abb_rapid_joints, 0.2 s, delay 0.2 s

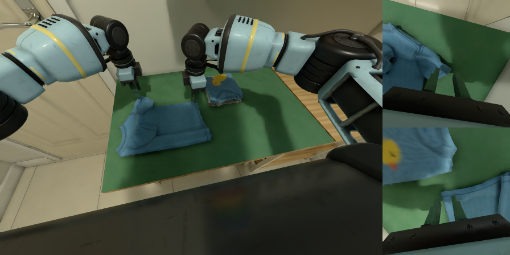R joints 122 23 -93 81 89 -87 -31, 586 -107 44, 0 0 -100, -100 1 0, 27. L joints 123 15 -92 57 91 -88 -48, 657 123 56, 0 0 -100, 100 0 0, 33. Torso joints 306. Base. Camera 212 -14 431, 51 -11 -85, -20 -98 0
T_ROB_R: MoveAbsJ [122.4,22.6,-92.9,80.9,89.5,-86.5,-31.3], vmax, fine, tool0;
T_ROB_R: g_MoveTo 26.5;
T_ROB_L: MoveAbsJ [123.2,14.8,-92.4,57.2,91.1,-87.7,-47.9], vmax, fine, tool0;
T_ROB_L: g_MoveTo 32.7;
Set_torso [305.6];
Set_base [0.0,0.0,0.0];

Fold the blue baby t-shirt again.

T_ROB_R: MoveAbsJ [121.9,22.3,-93.0,80.6,89.1,-86.1,-31.3], vmax, fine, tool0;
T_ROB_L: MoveAbsJ [122.5,14.1,-92.4,55.8,90.7,-87.2,-48.5], vmax, fine, tool0;
Set_base [0.0,0.2,0.0];
